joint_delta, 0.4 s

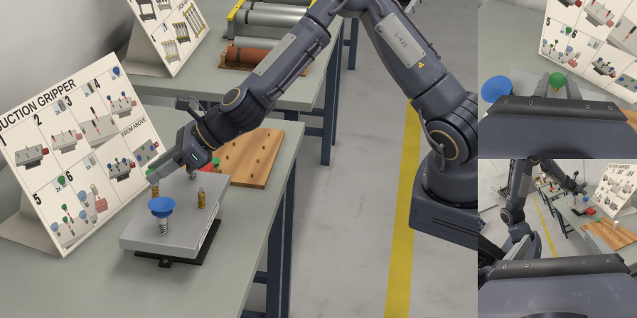R joints 18 17 4 102 48 89 68, 394 -135 321, -13 95 -27, 98 8 -20, 110. L joints -14 48 -71 99 120 24 80, 551 543 152, 64 45 -62, 57 -82 0, 32. Torso joints 524. Camera -351 1575 951, 49 -72 -49, -82 -57 1

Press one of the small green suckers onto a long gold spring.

L502507499502511506494486
